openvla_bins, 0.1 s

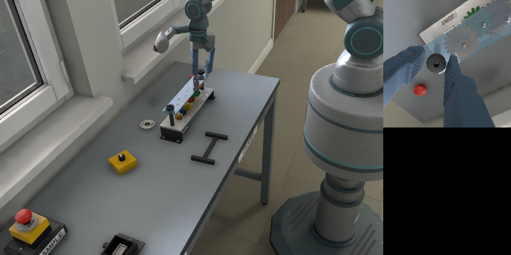R 21 -211 1456, -1 80 60, -96 16 -22, 34. Base. Camera 858, -8 -79 -61

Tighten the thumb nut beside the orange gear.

130 129 127 125 93 101 96 128 128 128
